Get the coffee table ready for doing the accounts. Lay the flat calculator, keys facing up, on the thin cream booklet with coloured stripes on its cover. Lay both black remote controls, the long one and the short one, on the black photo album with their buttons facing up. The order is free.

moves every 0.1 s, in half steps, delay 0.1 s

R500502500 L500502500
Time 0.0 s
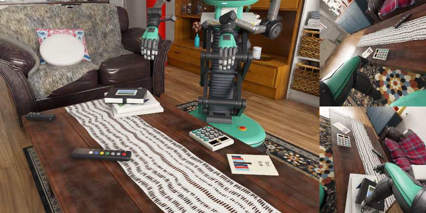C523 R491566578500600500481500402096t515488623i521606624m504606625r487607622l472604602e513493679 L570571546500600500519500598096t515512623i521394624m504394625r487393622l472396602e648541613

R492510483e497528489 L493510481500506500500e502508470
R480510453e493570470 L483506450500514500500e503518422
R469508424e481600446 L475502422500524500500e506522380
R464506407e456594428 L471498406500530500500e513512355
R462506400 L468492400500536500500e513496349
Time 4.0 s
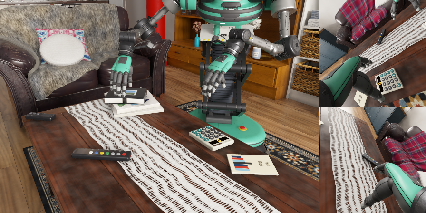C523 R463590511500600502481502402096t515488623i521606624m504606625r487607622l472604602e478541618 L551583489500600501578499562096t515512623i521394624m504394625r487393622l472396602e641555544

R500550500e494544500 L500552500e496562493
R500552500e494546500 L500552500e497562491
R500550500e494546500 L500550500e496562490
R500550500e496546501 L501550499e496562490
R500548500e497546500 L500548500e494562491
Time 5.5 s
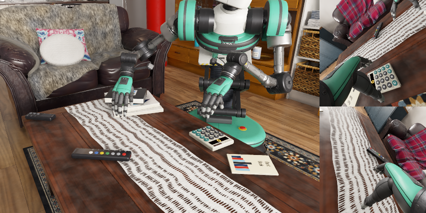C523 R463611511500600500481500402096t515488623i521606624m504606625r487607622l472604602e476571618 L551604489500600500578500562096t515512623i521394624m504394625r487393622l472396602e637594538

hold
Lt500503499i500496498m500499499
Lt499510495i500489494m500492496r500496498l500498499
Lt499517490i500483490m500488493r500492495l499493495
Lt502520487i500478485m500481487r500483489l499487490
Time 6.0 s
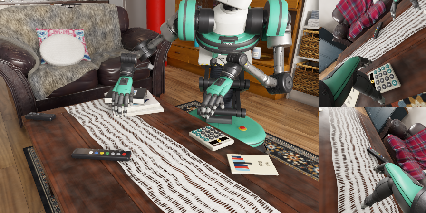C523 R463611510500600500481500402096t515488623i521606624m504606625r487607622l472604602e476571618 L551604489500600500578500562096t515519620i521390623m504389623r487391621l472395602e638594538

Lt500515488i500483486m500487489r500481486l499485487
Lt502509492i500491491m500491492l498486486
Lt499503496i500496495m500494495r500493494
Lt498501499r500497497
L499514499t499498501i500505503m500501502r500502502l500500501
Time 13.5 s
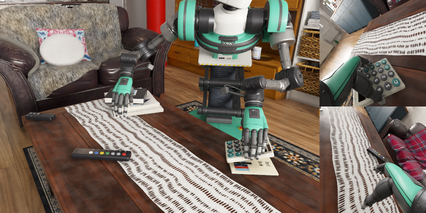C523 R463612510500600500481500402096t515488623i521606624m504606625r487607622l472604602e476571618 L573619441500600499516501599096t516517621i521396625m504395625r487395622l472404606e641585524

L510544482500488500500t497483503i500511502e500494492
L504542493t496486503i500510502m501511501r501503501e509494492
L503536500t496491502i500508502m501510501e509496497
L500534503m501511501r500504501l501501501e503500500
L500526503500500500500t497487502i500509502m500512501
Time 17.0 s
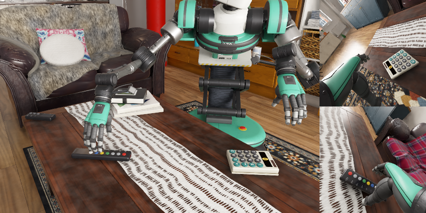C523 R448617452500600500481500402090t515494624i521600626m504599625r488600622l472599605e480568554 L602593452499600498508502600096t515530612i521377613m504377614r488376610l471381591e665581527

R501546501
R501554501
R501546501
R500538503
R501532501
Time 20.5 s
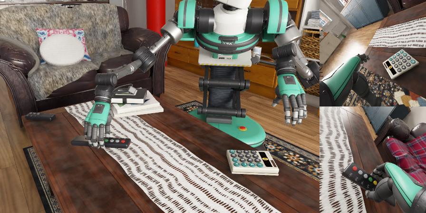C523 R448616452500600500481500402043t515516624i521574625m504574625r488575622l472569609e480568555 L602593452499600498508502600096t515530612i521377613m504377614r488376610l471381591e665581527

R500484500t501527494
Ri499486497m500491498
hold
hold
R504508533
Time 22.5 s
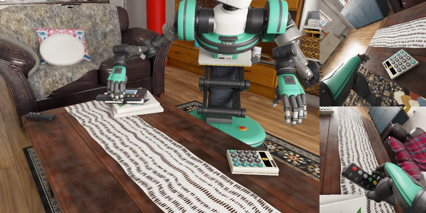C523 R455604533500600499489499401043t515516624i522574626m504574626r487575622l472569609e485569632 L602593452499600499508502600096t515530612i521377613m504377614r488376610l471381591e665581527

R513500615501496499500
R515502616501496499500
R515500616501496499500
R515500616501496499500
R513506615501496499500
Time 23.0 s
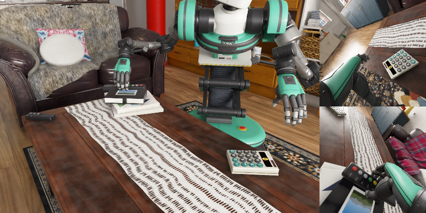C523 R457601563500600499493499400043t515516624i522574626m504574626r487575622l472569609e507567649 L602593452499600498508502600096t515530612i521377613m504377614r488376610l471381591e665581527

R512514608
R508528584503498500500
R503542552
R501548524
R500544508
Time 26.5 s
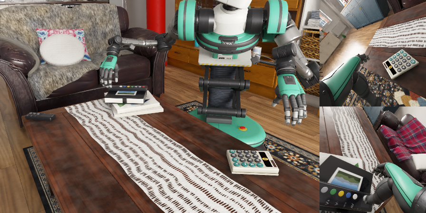C523 R435601572501600501472502404075t515502624i521592625m504592625r487592622l472592608e504565650 L602593452499600498508502600096t515530612i521377613m504377614r488376610l471381591e665581527

R398518451501534501500
R393520450501534501500
R393522450500536503500
R395524449500536503500
R396528450501534501500
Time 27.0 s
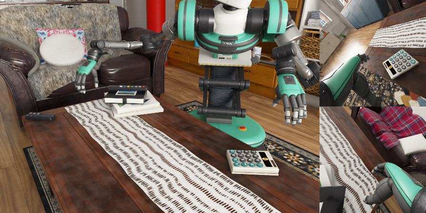C523 R409604558503600502443503418075t515502624i521592625m504592625r487593622l472592608e483563636 L602593452499600498508502600096t515530612i521377613m504377614r488376610l471381591e665581527

R395530451501534501500
R396536453501532501500
R402540456501530501500
R417540463500524503500
R434536472500518503500
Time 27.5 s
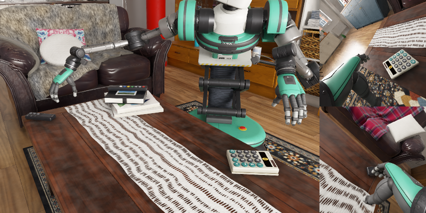C523 R383611544505600503423505437075t515502624i521592625m504592625r487593622l472592608e465556613 L602593452500600498508502600096t515530612i521377613m504377614r488376610l471381591e665581527

R459526487500512503500e480480453
R482516495
hold
hold
R501510501 L500510500
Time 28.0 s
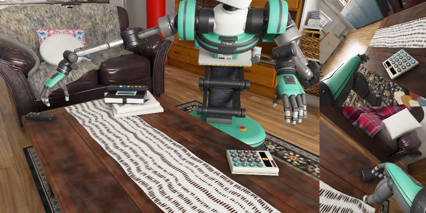C523 R376613541504600502418504442075t515502624i521592625m504592625r487593622l472592608e461551603 L602593452499600498508502600096t515530612i521377613m504377614r488376610l471381591e665581527

hold
R500516500t500497501i500503501m500503500r500503500l500504498
R497534500t500491501i500509501m500508500r500509500l500508497
R496548499t500487499i500512499m500514500r500510500l500510495
R497550497t500490498i500509498
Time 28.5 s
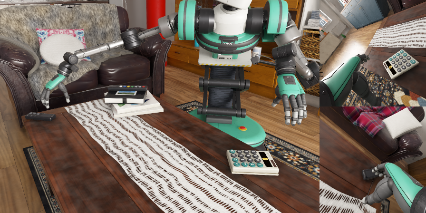C523 R376617541504600502418504442088t515495625i521599626m504597626r487598622l473596607e461552602 L602593452499600498508502600096t515530612i521377613m504377614r488376610l471381591e665581527

R499544499r500506500l499506497
R499538501l499505497
R500530503
R501526501
R507522496
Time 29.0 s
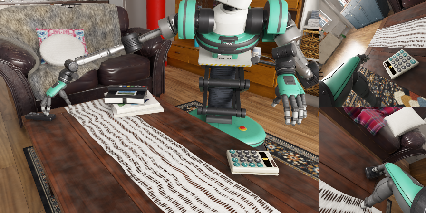C523 R375625541504600502418504442096t515488623i521602625m504606625r487606622l473601604e462557597 L602593452499600498508502600096t515530612i521377613m504377614r488376610l471381591e665581527

R519518488
R533518477501500499500
R544516468
R552516464m501497501
R553516463m502496501
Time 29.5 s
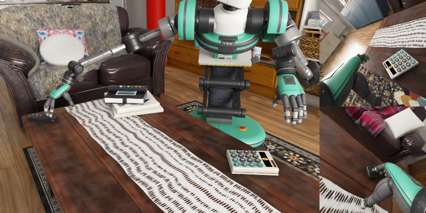C523 R382625535502600502418503443096t515488623i521602625m503609625r487606622l473601604e463557601 L602593452499600498508502600096t515530612i521377613m504377614r488376610l471381591e665581527

R552516461
R552518461m502495501
R553518463
R553518463m502495501
R550518463
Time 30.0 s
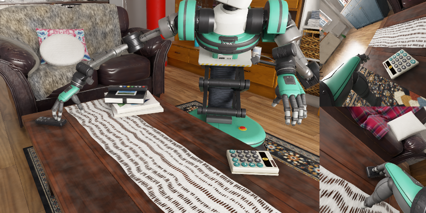C523 R395625526502600502418502443096t515488623i521602625m504608625r487606622l473601604e463557605 L602593452499600498508502600096t515530612i521377613m504377614r488376610l471381591e665581527

R543516467e500500494
R533512477m502495502
R520498489
R510484499
R503468500m499500500
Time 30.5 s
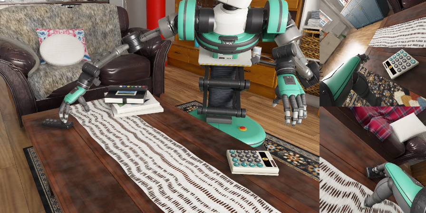C523 R403624520503600502418504443096t515488623i521602625m506603626r487606622l473601604e463557605 L602593452500600498508502600096t515530612i521377613m504377614r488376610l471381591e665581527

R503468500m498503499
R501486501
Rm499503499
R500508500
hold
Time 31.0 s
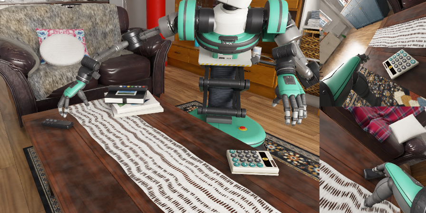C523 R404617520503600503418504442096t515488623i521602625m504606625r487606622l473601604e463553606 L602593452499600498508502600096t515530612i521377613m504377614r488376610l471381591e665581527

R500508500
hold
hold
hold
hold
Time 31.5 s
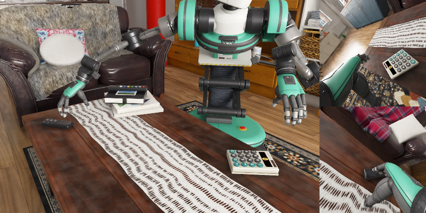C523 R404617520503600503418504442096t515488623i521602625m504607625r487606622l473602604e462553606 L602593452499600498508502600096t515530612i521377613m504377614r488376610l471381591e665581527

hold
hold
hold
hold
hold
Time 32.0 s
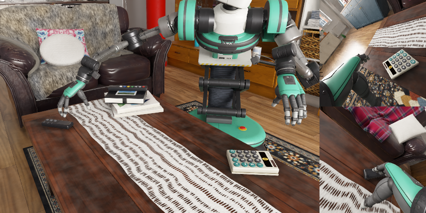C523 R404617520503600503418504442096t515488623i521602625m504607625r487606622l473602604e462553606 L602593452499600498508502600096t515530612i521377613m504377614r488376610l471381591e665581527

hold
hold
hold
hold
hold
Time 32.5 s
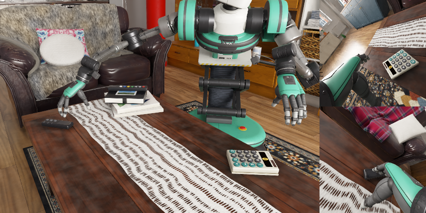C523 R404617520503600503418504442096t515488623i521603625m504607625r487606622l473602603e462553606 L602593452499600498508502600096t515530612i521377613m504377614r488376610l471381591e665581527

hold
hold
hold
hold
hold
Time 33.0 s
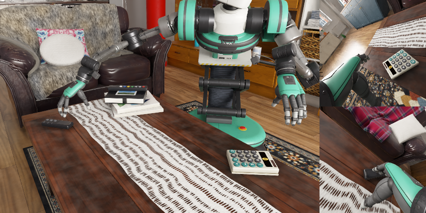C523 R404617520503600503418504442096t515488623i521603625m504607625r487606622l473602603e462553606 L602593452499600498508502600096t515530612i521377613m504377614r488376610l471381591e665581527

hold
hold
hold
hold
hold
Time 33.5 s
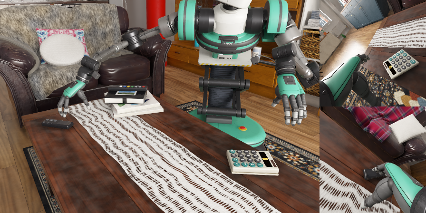C523 R404617520503600503418504442096t515488623i521603625m504607625r487606622l472603603e462553606 L602593452499600498508502600096t515530612i521377613m504377614r488376610l471381591e665581527

hold
hold
hold
hold
hold
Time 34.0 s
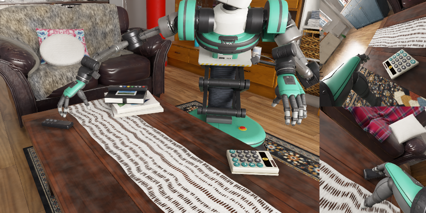C523 R404617520503600503418504442096t515488623i521603625m504607625r487606622l472603603e462553606 L602593452499600498508502600096t515530612i521377613m504377614r488376610l471381591e665581527

hold
hold
hold
hold
hold
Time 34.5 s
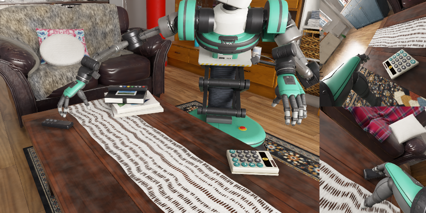C523 R404617520503600503418504442096t515488623i521603625m504607625r487606622l472603603e462553606 L602593452499600498508502600096t515530612i521377613m504377614r488376610l471381591e665581527

hold
hold
hold
hold
hold
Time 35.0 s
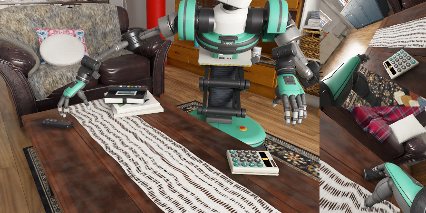C523 R404617520503600503418504442096t515488623i521604625m504607625r487606622l472603603e462553606 L602593452499600498508502600096t515530612i521377613m504377614r488376610l471381591e665581527

hold
hold
hold
hold
hold
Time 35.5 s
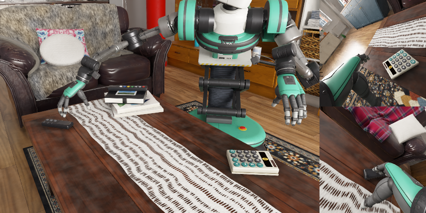C523 R404617520503600503418504442096t515488623i521604625m504607625r487606622l472603603e462553606 L602593452499600498508502600096t515530612i521377613m504377614r488376610l471381591e665581527

hold
hold
hold
hold
hold
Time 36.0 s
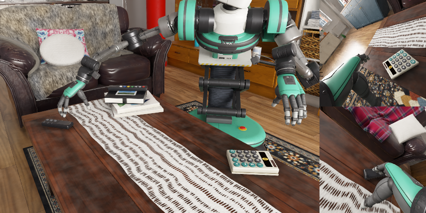C523 R404617520503600503418504442096t515488623i521604625m504607625r487606622l472603603e462553606 L602593452499600498508502600096t515530612i521377613m504377614r488376610l471381591e665581527

hold
hold
hold
hold
hold
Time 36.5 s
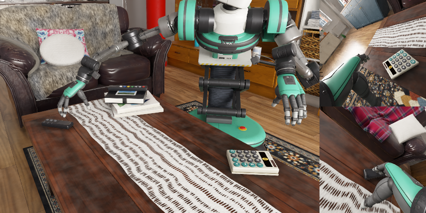C523 R404617520503600503418504442096t515488623i521604625m504607625r487606622l472603603e462553606 L602593452499600498508502600096t515530612i521377613m504377614r488376610l471381591e665581527

hold
hold
hold
hold
hold
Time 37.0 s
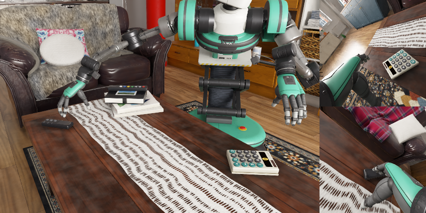C523 R404617520503600503418504442096t515488623i521604625m504607625r487606622l472603603e462553606 L602593452499600498508502600096t515530612i521377613m504377614r488376610l471381591e665581527

hold
hold
hold
hold
hold
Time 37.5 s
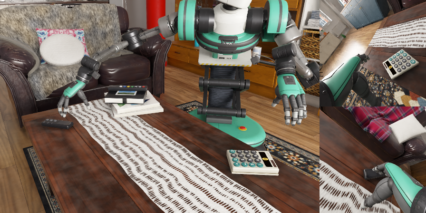C523 R404617520503600503418504442096t515488623i521604625m504607625r487606622l472603603e462553606 L602593452499600498508502600096t515530612i521377613m504377614r488376610l471381591e665581527

hold
hold
hold
hold
hold
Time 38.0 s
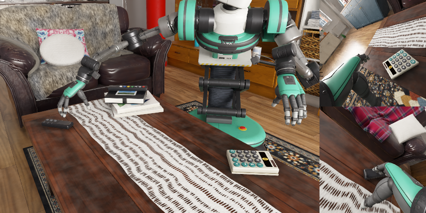C523 R404617520503600503418504442096t515488623i521604625m504607625r487606622l472603603e462553606 L602593452499600498508502600096t515530612i521377613m504377614r488376610l471381591e665581527

hold
hold
hold
hold
hold
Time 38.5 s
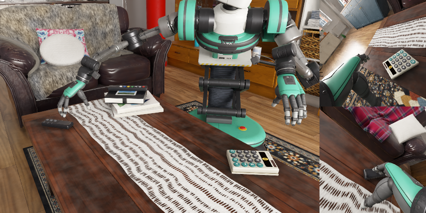C523 R404617520503600503418504442096t515488623i521604625m504607625r487606622l472603603e462553606 L602593452499600498508502600096t515530612i521377613m504377614r488376610l471381591e665581527

hold
hold
hold
hold
hold
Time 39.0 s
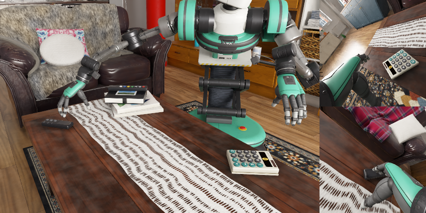C523 R404617520503600503418504442096t515488623i521604625m504607625r487606622l472603603e462553606 L602593452499600498508502600096t515530612i521377613m504377614r488376610l471381591e665581527

hold
hold
hold
hold
hold
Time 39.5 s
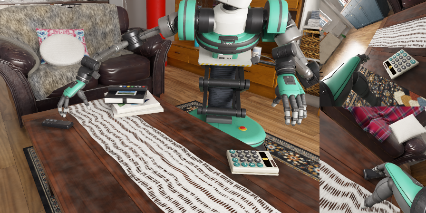C523 R404617520503600503418504442096t515488623i521604625m504607625r487606622l472603603e462553606 L602593452499600498508502600096t515530612i521377613m504377614r488376610l471381591e665581527

hold
hold
hold
hold
hold
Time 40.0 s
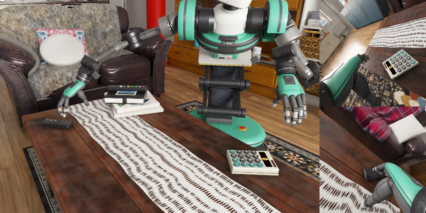C523 R404617520503600503418504442096t515488623i521604625m504607625r487606622l472603603e462553606 L602593452499600498508502600096t515530612i521377613m504377614r488376610l471381591e665581527

hold
hold
hold
hold
hold
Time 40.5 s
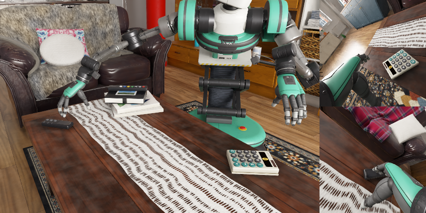C523 R404617520503600503418504442096t515488623i521604625m504607625r487606622l472603603e462553606 L602593452499600498508502600096t515530612i521377613m504377614r488376610l471381591e665581527

hold
hold
hold
hold
hold
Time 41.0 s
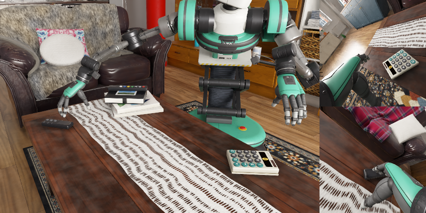C523 R404617520503600503418504442096t515488623i521604625m504607625r487606622l472603603e462553606 L602593452499600498508502600096t515530612i521377613m504377614r488376610l471381591e665581527

hold
hold
hold
hold
hold
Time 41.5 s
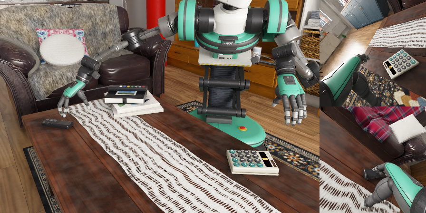C523 R404617520503600503418504442096t515488623i521604625m504607625r487606622l472603603e462553606 L602593452499600498508502600096t515530612i521377613m504377614r488376610l471381591e665581527

hold
hold
hold
hold
hold
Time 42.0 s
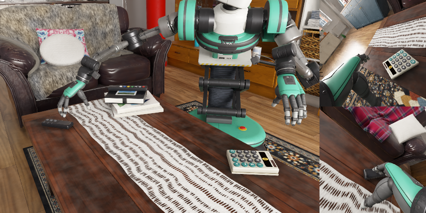C523 R404617520503600503418504442096t515488623i521604625m504607625r487606622l472603603e462553606 L602593452499600498508502600096t515530612i521377613m504377614r488376610l471381591e665581527

hold
hold
hold
hold
hold
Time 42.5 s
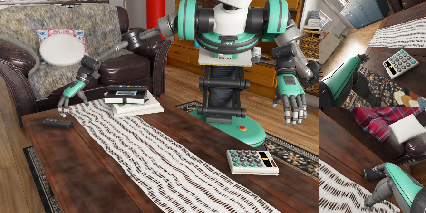C523 R404617520503600503418504442096t515488623i521604625m504607625r487606622l472603603e462553606 L602593452499600498508502600096t515530612i521377613m504377614r488376610l471381591e665581527

hold
hold
hold
R490508498503490503500t500508501i500498500m500497500r500497500l500497502
R479508495506480506500i500495500m500495500r500495500l500496502
